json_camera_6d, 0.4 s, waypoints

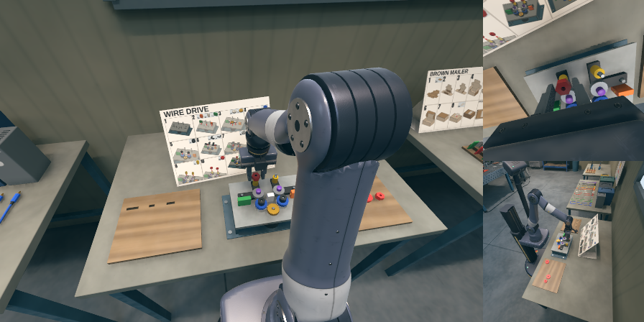R 50 51 709, 0 70 72, 99 -12 11, 36. Base. Head -10 46. Camera 677, 0 -70 -72
{"arm": {"position": [0.050, 0.051, 0.709], "rotation": [-0.159, -0.710, 0.687, 0.987, -0.116, 0.109], "gripper": 0.036}, "base": [0.000, 0.000, 0.000], "head": [-0.170, 0.802]}

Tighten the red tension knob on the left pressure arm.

{"arm": {"position": [0.050, 0.051, 0.708], "rotation": [-0.876, -0.345, 0.337, 0.483, -0.631, 0.608], "gripper": 0.036}, "base": [0.000, 0.000, -0.001], "head": [-0.170, 0.802]}
